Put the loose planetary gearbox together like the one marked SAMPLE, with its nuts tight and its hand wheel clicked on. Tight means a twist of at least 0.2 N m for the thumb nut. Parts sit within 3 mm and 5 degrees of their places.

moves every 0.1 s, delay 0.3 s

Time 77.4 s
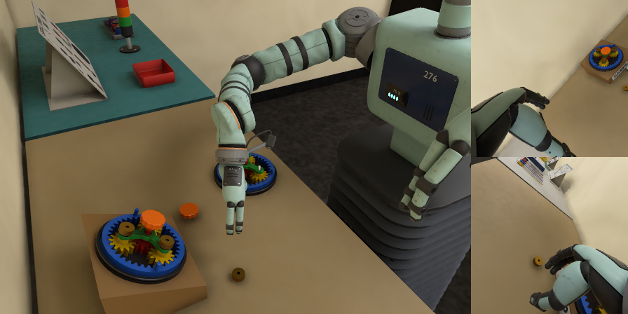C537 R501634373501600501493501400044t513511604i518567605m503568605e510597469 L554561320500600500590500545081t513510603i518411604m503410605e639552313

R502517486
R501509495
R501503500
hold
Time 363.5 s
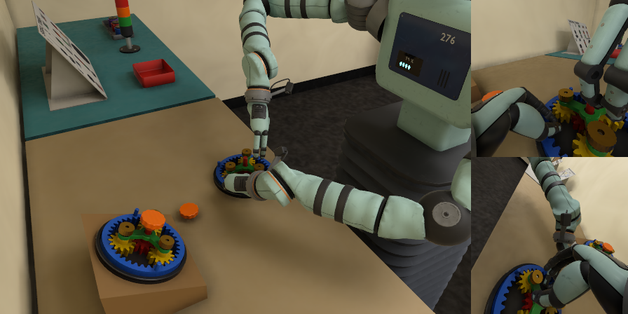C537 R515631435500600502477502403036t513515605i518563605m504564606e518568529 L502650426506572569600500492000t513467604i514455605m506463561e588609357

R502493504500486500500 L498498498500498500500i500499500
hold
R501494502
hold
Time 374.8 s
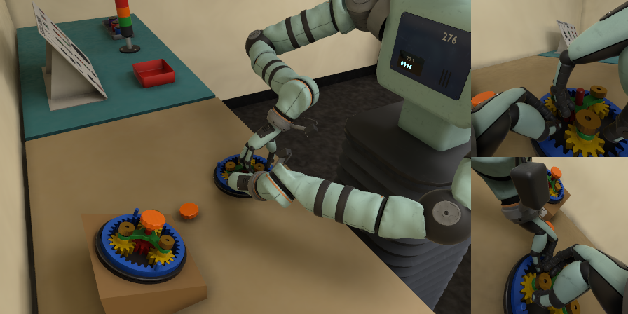C537 R515640432500600500406500466035t512515605i518563605m504564605e519593512 L505651427511573568599501484000t516465603i515458603m505463555e587609358

R500499500500463499500t500503500i500498500m500498500 Lt497496499i500501500
R499498500499476500500t500509500i500492500m500492500 Lt497498499i500499500
R500499500t500504500i500496500m500496501 Lt497498500m500500501
Rt501509498i500495499m500498499 Lt497500500i500497501m500501502
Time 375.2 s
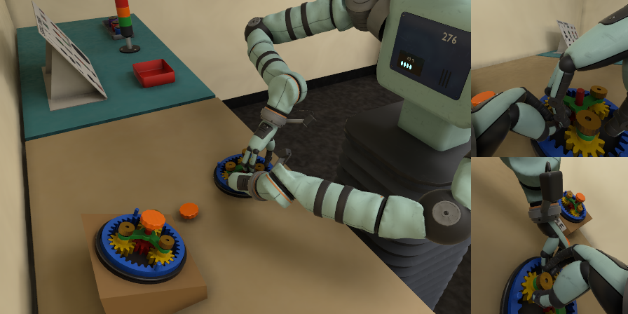C537 R515641431500600502435502424035t512516605i518563605m504563605e518584521 L505651427511573568599500484000t516466603i514458603m505462554e587609358

Rt502517495i499491497m500497498 Lt497498500i500500501
Rt503526490i499485495m500493497 Lt497497499i500502500
Rt503526490i499486495m500493498 Lm500499499
Rt502523490i500487495m500493498 Lt497498499i499500500
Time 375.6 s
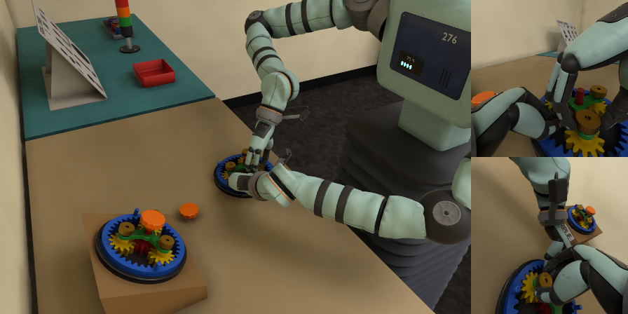C537 R515641431500600501441501419023t513522604i518556605m504558605e518583523 L505651427511573568599500484000t517465603i515457603m505463555e587609358

Rt502523490 Lt496500500i499499501m500499500
Rt502524490 Lt496501500i499497501m500501502
Rt502523490i499485495m500494498 Lt496502501m500501503
Lt496503501i499496501m500501503
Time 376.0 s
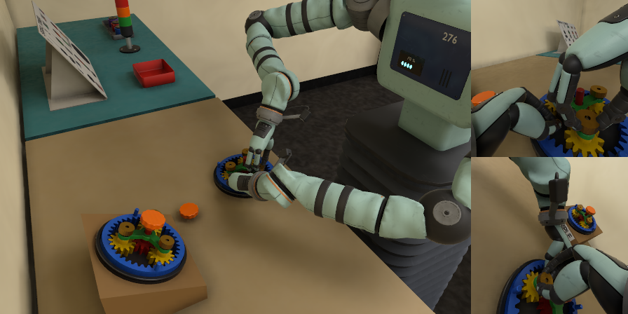C537 R515641431500600501441501419011t514529603i518552603m503553603e518583523 L505651427511573568599500484000t517465603i514458604m505462554e587609358

Lm500500503
Li499496501m500500503
Rt502524490m501491498 L502509501m500499503
R498499500t500520492 Lt496503501
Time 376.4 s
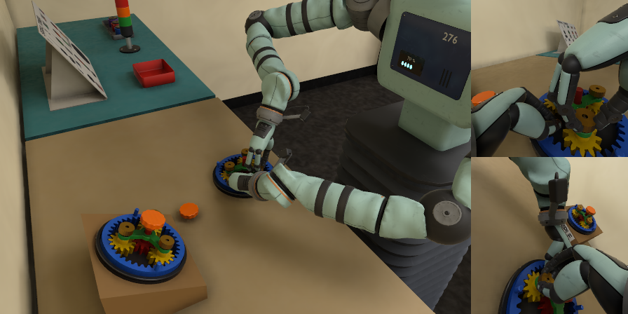C537 R516641431500600501441501419010t514530603i519551604m502554604e518583523 L506651427510573568599501484000t517465603i514457604m505464557e587609358

Rt499517493i498489496m502492498 Lt496502501i499498501
Rt498514495i498491497m502493498 Lt497500500i500500501
Rt498509496i499494498m501495498 Lm500500499
Rt499500500i501502501m499499500 Lt497501500
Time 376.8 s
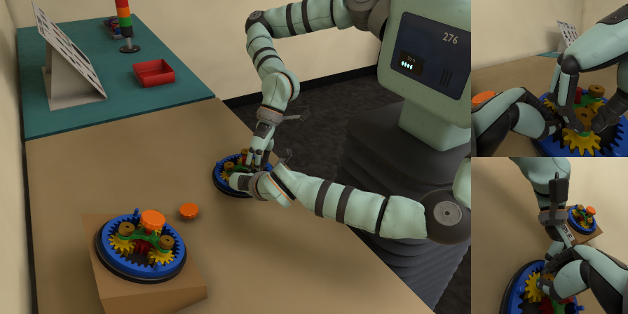C537 R516641431500600501441501419007t517533603i518549604m502554605e518583522 L506651427510573568599501484000t516465603i514456604m505464559e587609358

R497497501t499494501i501506501m499502500 Lt496501500i499499500
Rt499494501i501507501m499502500 Lt496502500i499498500m501500500
Rt498494501i501506501m500503500 Li499497500
Rt497495501i500504501m500503500 Li499497501m501500501
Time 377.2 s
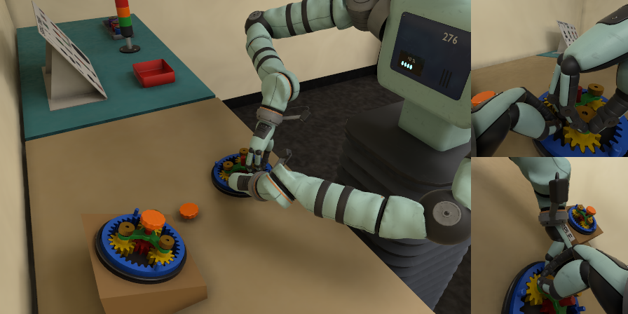C537 R515641431500600501441501419006t518533603i518548604m503555605e518583522 L505651427511573568599501484000t517466604i515457604m505463558e587609358

Rt496491501i500507501m500505500 Lt496500500i499499500
Rt494486501i500509501m500508500 Lt497496499i500503499
Rt494486500i499508500m501505500 Lt498492498i501507498m500500498
Rt497493500m501502500 Lt497491497i501508497m500500497
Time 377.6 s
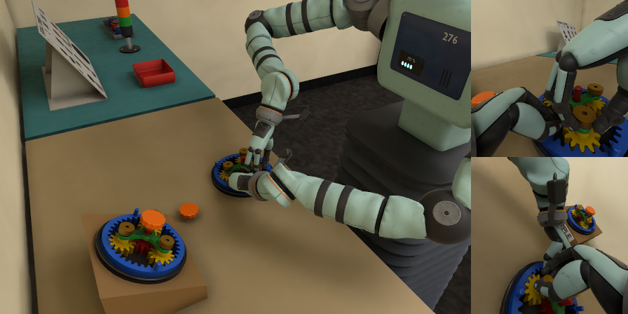C537 R515640431500600501441501419019t517525604i519555605m503559605e518582523 L506651427510573568599501484000t517466603i514456604m505463559e587609358

Rt499499500i499502500 Lt497493498i501506498
R499499501501497500500 Lt497497499i500503499m500500497
R497499502501494500500 Lt496500500i499499501
R497499501500492500500 Lt496502500i499497501
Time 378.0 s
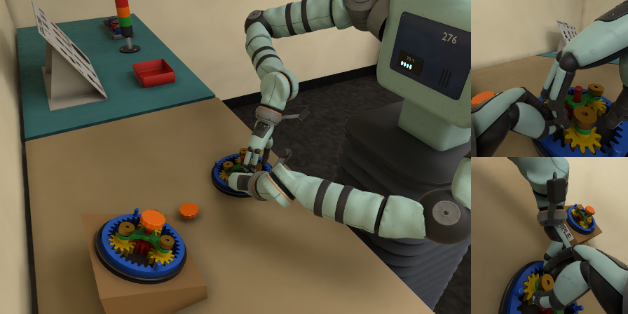C537 R515640431500600501441501419037t512514604i518562605m503564605e518582523 L505651427510573568599501484000t517464603i515458604m505463557e587609358

R499499500499492500500t500501500m500499500 Lt496502500m501500500
R500499500500495500500t500507500i500494500m500493500 Lt496502500i499496501m500500502
R501499500500498500500t500506500m500494500 Lt496502501m500500503
Rt501511498i500494499m500497499 Lt496499500i499498501
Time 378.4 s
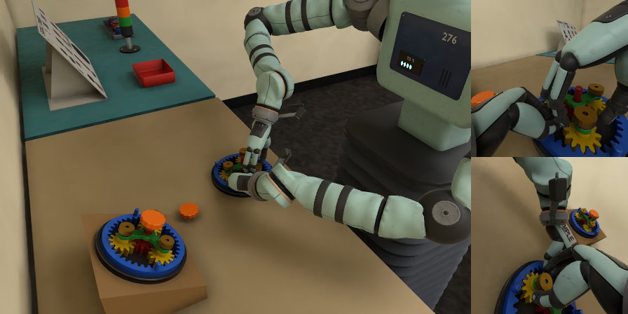C537 R514640432500600501450501413035t512515604i517563605m503563605e518580524 L505651427511573568599500484000t517465603i515459603m505463555e587609358

Rt500501500i500498500m500497500 Lt497495498i500503499m500499500
R499500499500515500500t500498500i500496500m500495500 Lt497494498m500500498
R499500499501536500500e500520484 Lt497496499
R500499500501548500500t501508498i500496499m500498499 Li500501500m501500498
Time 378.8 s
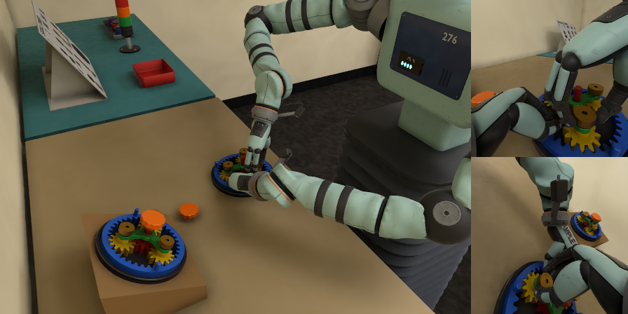C537 R514640432500600501451501413022t513522604i517556605m504558605e518580524 L505651427510573568599501484000t517465603i514458603m505463557e587609358

R501499499500551501500t502520495i500490497m500496498 L503508500t497498499m501500498
R501499499500537501500t502516496i500492497m500497498 Lt496499500i499499501m501499498
R501498499500516501500t501503499i500500499m500502499 Lt496501500i499497501m500500499
R500498500t502493500i499507500m500507500 Lt496501500m500500501
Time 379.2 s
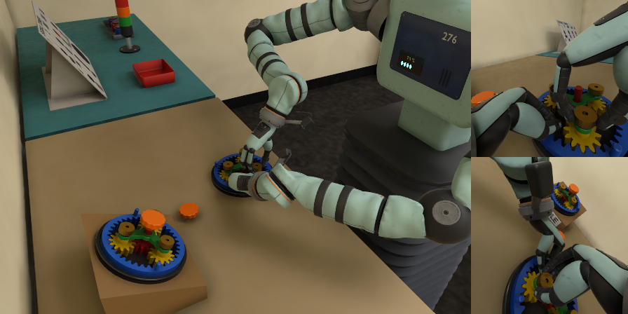C537 R514641432502600501413502451021t512522604i518555605m503556605e518587518 L505651427511573568599500484000t517464603i515459603m505463555e587609358

Rt502491501i499509501m500507501 Lt496502501i499495502m500501502
Rt501491501m500506501 Li499496502m500501503
Rt500495501m500502500 Lt497499500i500499501m500500502
Rt500499500i500501500 Lt496500500i499498501
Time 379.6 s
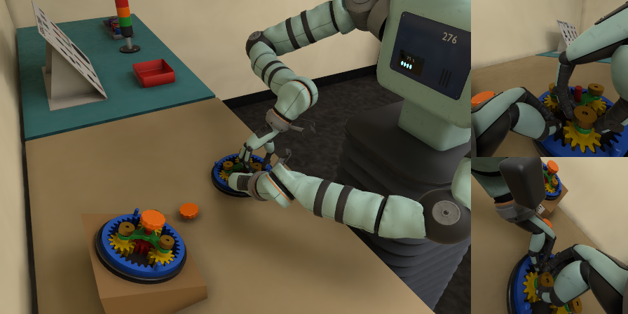C537 R514640432501600501404501472025t512521603i518558605m503560605e519594511 L505651427511573568599500484000t517465603i514458603m505463555e587609358

Lt496501500i499497501
Lt496502500i499496501m500500501
R500499500500485500500 Li499495501m500500502
R500500501500463500500 Li499495502m500500503
R500499502500451500500e496466532 Lt496499500i499498501
R500499502500449499500t500501500i500498500m500499500 Lt497495499i500502500m500499501
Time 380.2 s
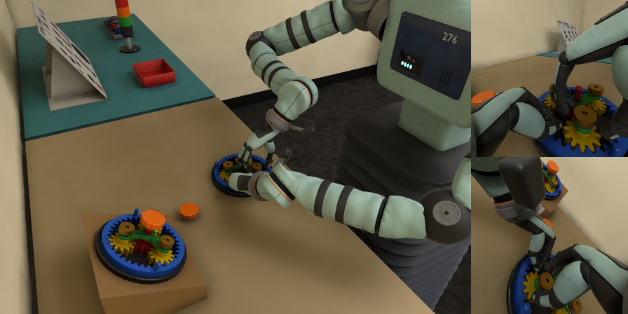C537 R514640432501600501405501469035t513515604i518563605m503563605e519592513 L506651427511573568599500484000t517466604i515458603m505464557e587609358

R499498501499464499500t500506500i500495500m500494500 Lt497493498i500504499m500499498
R499498499498485500500t500510500i500495500m500490500 Lt497495498i500502499m500500497
R500500500t500504500i500494500m500495500 Lt497498499i500499500
Rt500504500i500494500m500495500 Lt496500499i499497501m500499498
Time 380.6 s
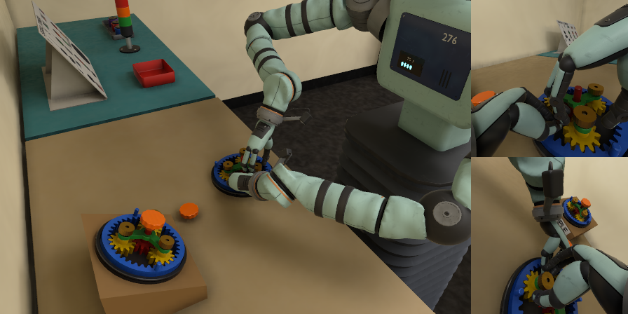C537 R514641432500600503440502420035t513516604i518563605m503563605e517582522 L506651427510573568599500484000t517466604i515458603m505464558e587610358

R500499500500515499500t501507498i500494498m500497499 Lt496500500m500499500
R500499500501536499500t502520493i500487495m500493497 Lt496498499i499499501
R500499500501548500500t504530487i499481492m501489495 Lt497493498i500503500m501500499
R500499499500552501500t504527488 Lt497492497i501505498
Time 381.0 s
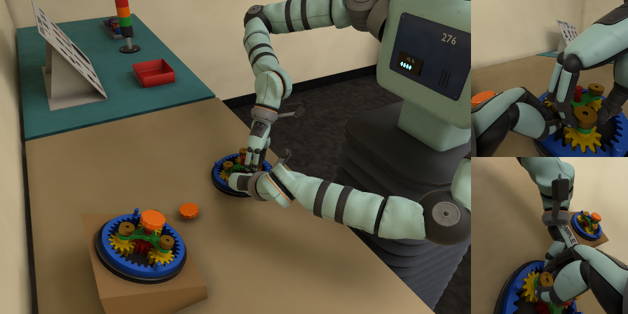C537 R514641432500600501449501414021t513522604i518556606m503555605e518581524 L505651427511573568599500484000t517465603i515459602m505463555e587609358

R499498499500537502500t503510497i499494498m500496499 Lt497493498i500504499m500500498
R499498499501515502500t504495501i500504501m500503501 Lt497497499i500501500m500499498
R499498500501504501500t504494501i500506501m500504501 L503509501t497499500i500499501
Rt503494501i500507501m500506501 Lt496501500i499497501m500500501
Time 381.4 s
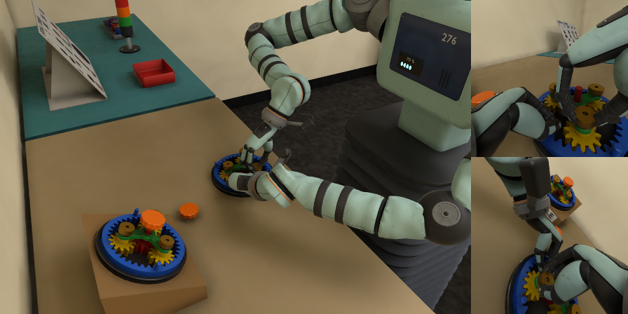C537 R514641433502600501406502465009t509529602i518550604m504552604e519593513 L505651427511573568599500484000t517464603i515459603m505463555e587609358

Rt501495500i499505500m500505500 Lt496502500i499496501m500501502
R500499500t500495500i500505500m500506500 Lt496502501i499495502m500501503
Rt500495501i500504501m500505500 Lt496502501m500501503
Rt500496501i500503501 Lt496501500i499497501m500500503
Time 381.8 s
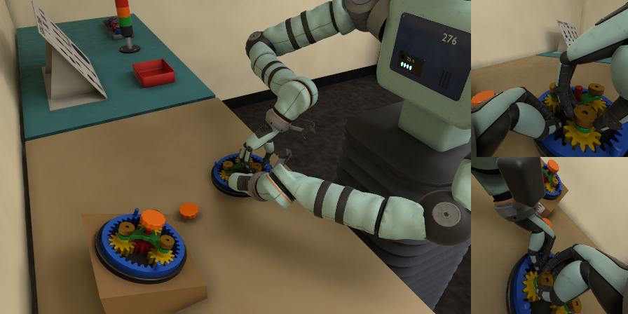C537 R514641432501600501404501472020t512524603i519557605m503556605e519594511 L505651427511573568599500484000t517465603i515459603m505462553e587609358

Rt501497501i499502500 Lt496502500i499496501m500500503
R499499500500485500500t501498500 Li499495502
R499499500500463500500i500501500e497474527 Li499496502m500499503
R499498501499451499500 L502509501t496499500i499499501m500499502
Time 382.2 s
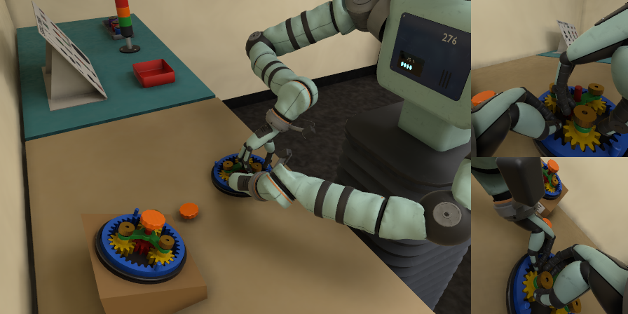C537 R514641432501600501404501472032t512518604i518562605m503563605e519594511 L506651427511573568599500484000t517465603i515458603m505464556e587610358

R499498501499449499500t500501500m500499500 Lt496499500i499498501m500499501
R499498500499464500500t500506500i500494500m500493500 Lt496500500i499496501
R498499500499485500500t500510500i500490500m500495500 Lt496501500
R499499500499497499500t500504500i500495500m500495500 Li499495501
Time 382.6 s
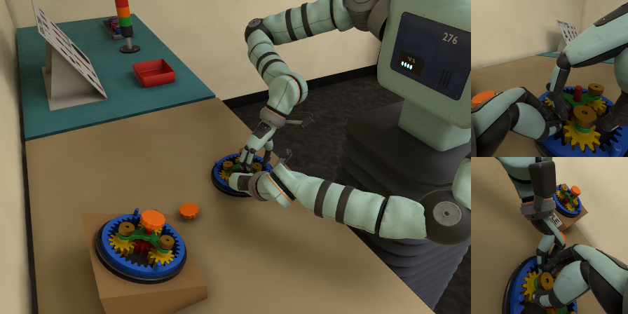C537 R514641432500600502433502426035t513516604i518563605m503563605e518582522 L506651427510573568599501484000t517466604i515459603m505464558e587609358

Rt500498500i500495500m500495500 Lm500500501
R500500500500515500500t500508498i499495498m500497499 Lt496499500i499498501
R500500500500536500500t502522493i499487495m500495497 Lt497495499i500502500m500499499
R500499500500548500500t503531487i499481492m500492496e501529475 Lt497492497i501505498m501500498
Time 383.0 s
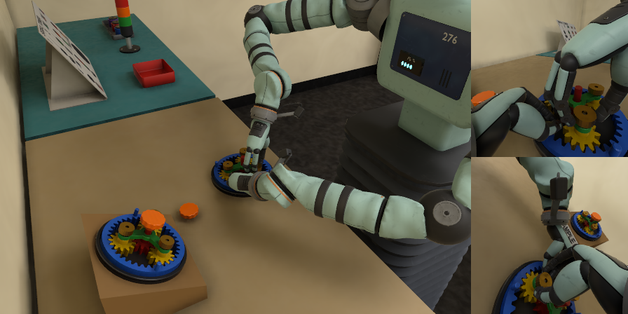C537 R514640432500600501451501413024t513520605i518556606m503557605e518579524 L506651427511573568599500484000t517466603i515458603m505464558e587609358

R499499500500551501500t504528488 Lt497493498i500504499m501500497
R499498500501537501500t504512497i499492498m500496499 Lt497496499i500502500
R499497501501516501500t505498501i499501500m500500501 Lt496497499i499500500
Rt505495501i499504500m500502500 Lt496500500i499497501m500499498
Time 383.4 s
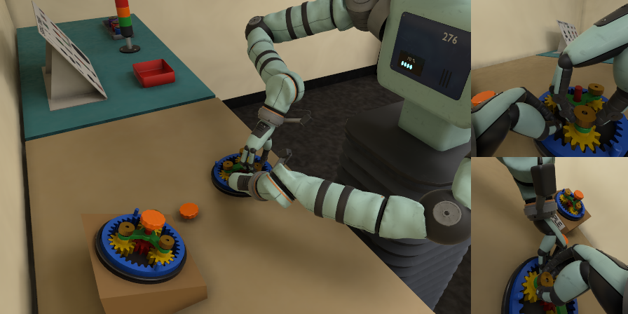C537 R514641432502600501413502450017t509525603i518554604m503555604e519591515 L506651427511573568599500484000t517466604i515458603m505463557e587609358

Rt504496501i499504500m500502500 Lt496501500m500499500
Rt502497500i500502500m500503500 Lt496501500i499496502m500500501
Rt501495500i500506500m500506500 Lt496502500i499495502m500501503
Ri500506500
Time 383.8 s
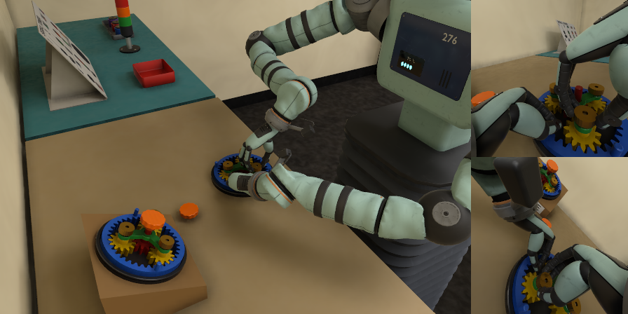C537 R514640433501600501404501472022t510522604i518556605m503556605e519593512 L505651427511573568599500484000t517466604i515459603m505463555e587609358

Rm501504500 Lm500500503
Ri500502501 Lt496500500i499497501
R500499500500485500500t501499501 Lt496498500i499499501m500499501
R500500500500465500500 Lt497497499m500499499
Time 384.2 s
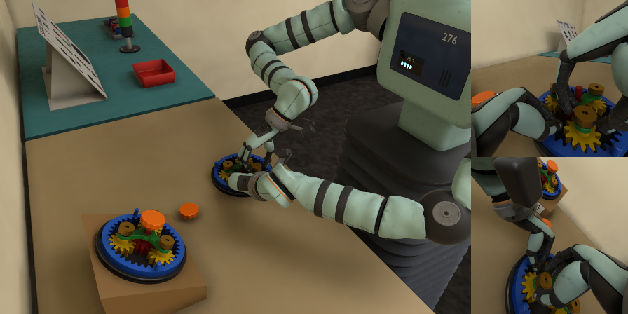C537 R514640433501600501404501472032t512517604i518562605m503562605e519593511 L505651427511573568599500484000t517466603i515458603m505464557e587609358

R500499501500454499500e497468532
R499499502499451499500t500502500i500498500 Lt496498499m500499498
R499498501498465500500t500506500i500494500m500494501 Lt496499500i499497501m500499499
R499499500499486500500t500506500m500490501 Lt496499500i499496501m500500501
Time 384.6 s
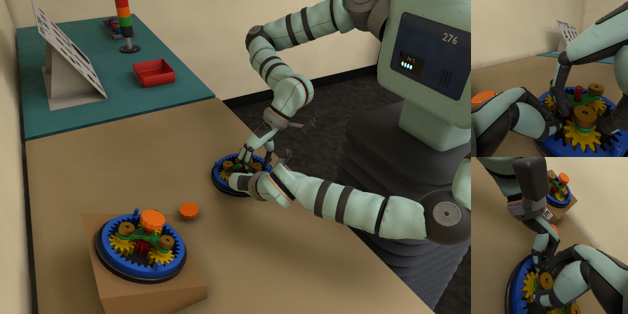C537 R514641432501600502419502442035t513516605i518563605m504563605e518586520 L505651427511573568599501484000t517467604i515459603m505464557e587609358

R500499500500497499500t500506500i500494500m500495500 Lt496500500i499495502
Rt500505500i500495500m500495500 L503508501t496501500i499495502m500500503
R500499500500513500500t501510497i500493498m500497498
R499500500500531500500t502522492i499486495m500493497 Li499495502
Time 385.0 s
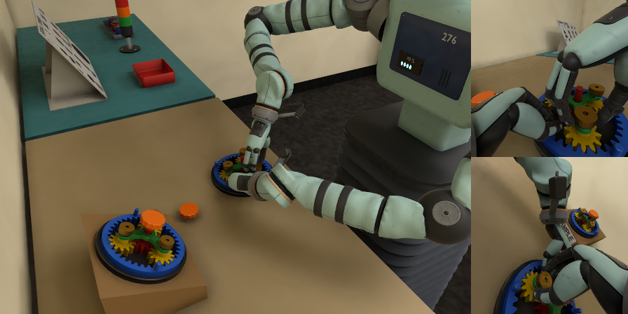C537 R513641432500600502448501414024t513521605i518558606m504556606e518580524 L505651427511573568599500484000t517467604i515459603m505463556e587609358

R500500500500541500500t504530487i499481492m500490495 Lm500500502
R500499500500543501500t505525490i499484494m500492497 Lm500500502
R499499500500530502500t503511497i499493498m500496499e500518477 Lm500500502
R499498500500513501500t503498500i499501500m501500500 Li499495502
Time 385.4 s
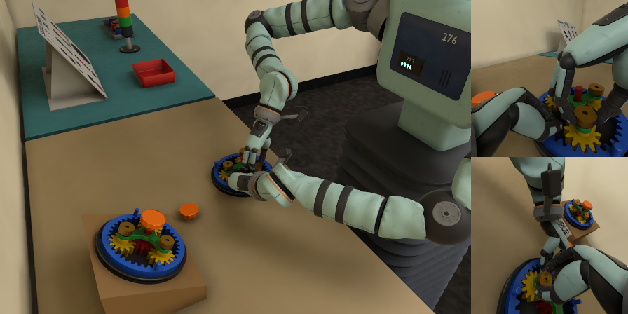C537 R514641433502600501425502433019t511524604i518555605m504555605e519587519 L505651427511573568599500484000t517467604i515458603m505463558e587609358

Rt504497501i499503501m500501500 L502509501t496502501m500499502
Rt505497501i499504501m500502500 Li499494502
Rt503498500i500503500m500502500
Rt501497500i500504500m500504500
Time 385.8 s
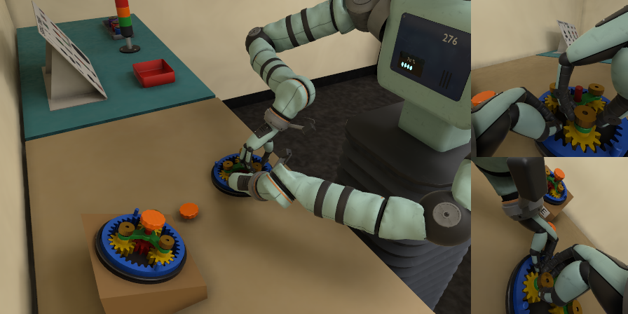C537 R514641432501600501407501464019t507523604i519554605m504556605e519592514 L506651427511573568599500484000t517467604i515458603m505464559e587609358

Rt501495500i500505500m500506500
hold
Rt501497500
R500499500
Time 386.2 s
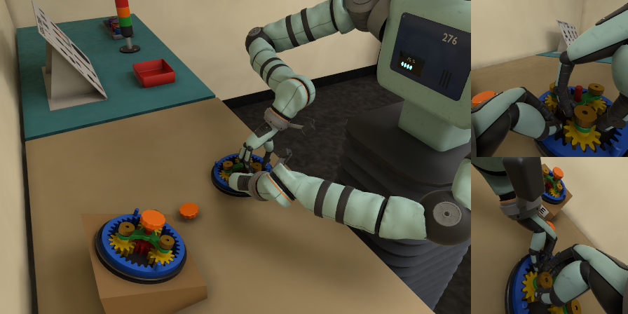C537 R514640433501600501407501464028t511519604i518560605m504559605e518592514 L506651427511573568599500484000t517467604i515458603m505464560e587609358

R500499500500493500500i500501500
R499499500500476500500
R499499500500463500500
R500499501500458499500
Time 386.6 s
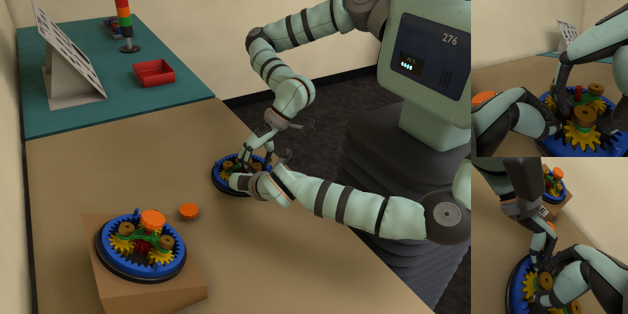C537 R514640432501600501407501462035t512516604i518562606m504563605e518591515 L506651427511573568599500484000t517467604i515458603m505464560e587609358

R499499501500463499500t501505500i500495500m500495500
R499499500499480500500i500494500
Rt500505500i500494500m500495500
Rt500504500i500494500m500495500
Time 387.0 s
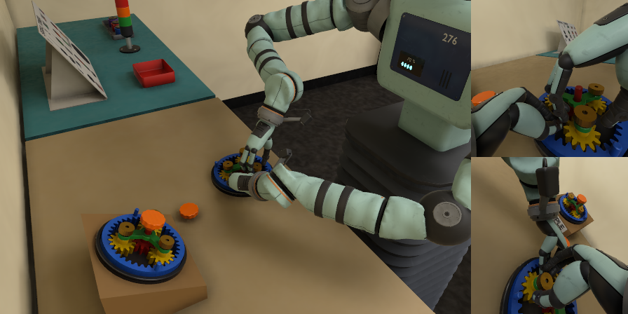C537 R514640432500600502439502420035t512516604i518563606m504563605e518581523 L506651427511573568599500484000t517467604i515458603m505464560e587609358

R500499500500507499500t500504500m500495500
R499500500500524499500t500502499i500497499m500499499
R499500499500537500500t502515496i499489496m500496498e501522482
R500499499500542501500t503527490i499482493m500492497
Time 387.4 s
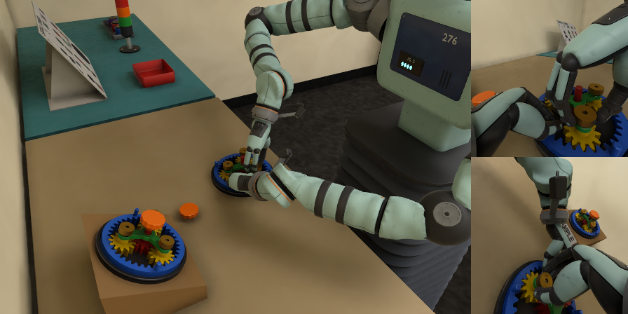C537 R514641432500600501448501414024t513520604i518556606m504557605e518581524 L506651427511573568599500484000t517467604i515458603m505464560e587609358

R500498499500537501500t502517495i499489497m500495499
R499498500500520501500t502501500i499500500m500499500
Rt504496501i499503501m500501500
R499499501501501500500t505496501i500504501m500502500
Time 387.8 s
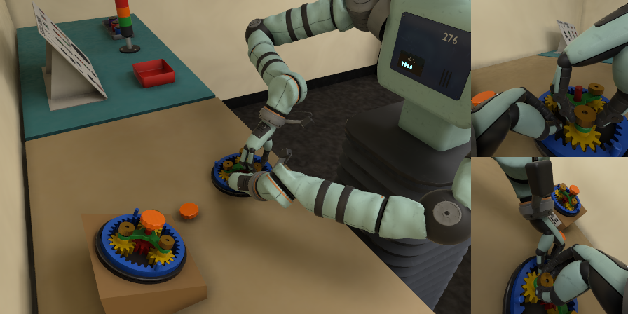C537 R514641432501600501415502448018t510523604i519553605m504555605e519589517 L506651427511573568599500484000t517467604i515458603m505464560e587609358

R499499501t503497500i500504500m500503500
Rt501497500i500503500m500503500
Rt500495500i500507500m500505500
Rt501497500
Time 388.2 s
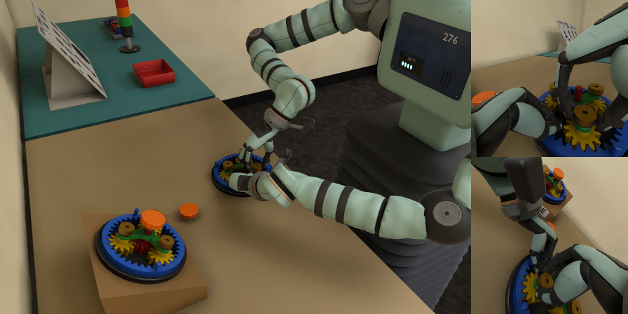C537 R514640432501600501407501464024t511520604i518556606m504557605e519592514 L506651427511573568599500484000t517467604i515458603m505464560e587609358

Ri499504500m500503500
R500499500500497500500
R500499500500481500500
R499500501500464500500e497475525
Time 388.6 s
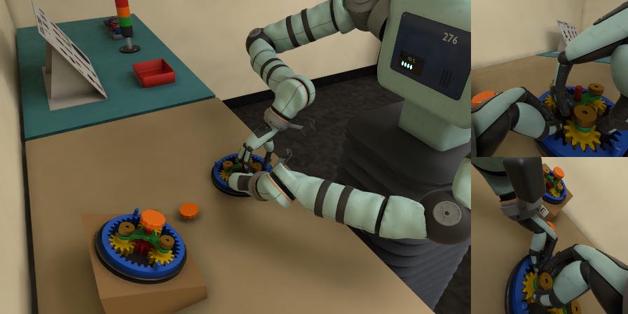C537 R514640432501600501407501464034t512516604i519563606m504562605e519592513 L506651427511573568599500484000t517467604i515458603m505464560e587609358

R499499501499456499500
R500499501499457499500
R499498501499473500500
hold
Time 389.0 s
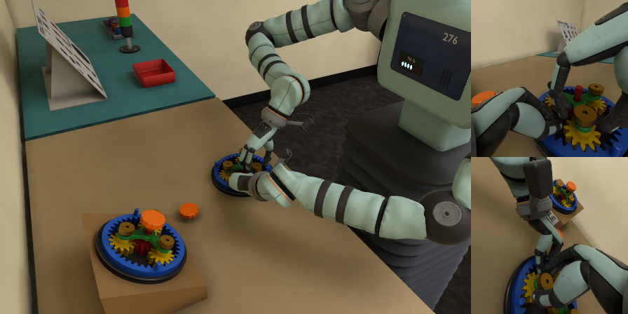C537 R514641432500600502426502433035t513516604i518563606m504563605e518584521 L506651427511573568599500484000t517467604i515458603m505464560e587609358

hold
hold
R500500500t500503500i500496500m500497500
R500501500t500505500i500493500m500495500
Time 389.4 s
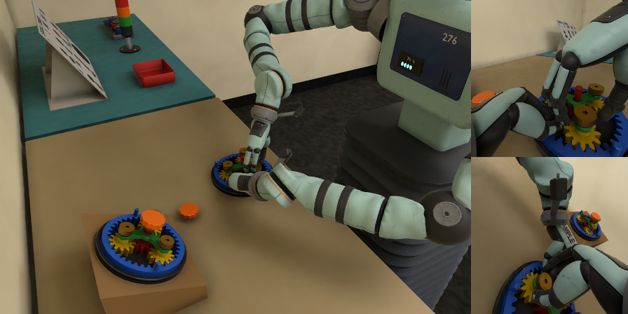C537 R514640432500600501451501413035t513516604i518563606m504563605e518579524 L506651427511573568599500484000t517467604i515458603m505464560e587609358

Rt500505500i500493500m500495500
R500499500500503500500t500504500i500493499m500495500
R500499501500521500500t500504500m500495500
R499500500500540500500t500505499i500495499m500498499
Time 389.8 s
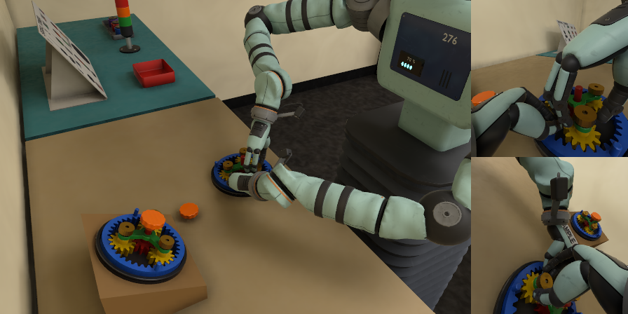C537 R514641432500600501451501413028t513519604i518559606m504560605e518580524 L506651427511573568599500484000t517467604i515458603m505464560e587609358

R499500500500550500500t501517495i499487496m500495498e501530471
R500499500500549501500t503528488i499480492m500491496
R500498500501530501500t505530486i499478490m500490495
R499498501501510501500m500489495
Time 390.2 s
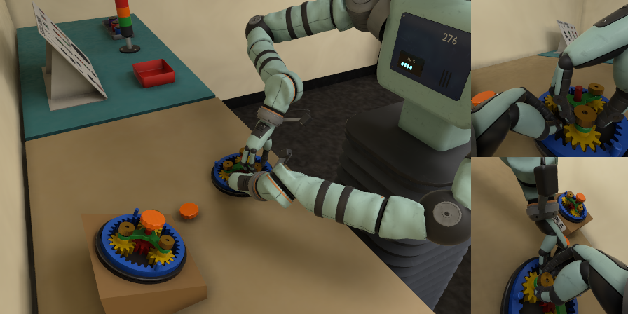C537 R514641432501600501420502439021t512522604i518555605m504556605e518586521 L506651427511573568599500484000t517467604i515458603m505464560e587609358

Rt506527488i499481492m501488495
hold
Rt504520492i499486494m501491496
R498498502500501500500t500507498i497495498m500497499
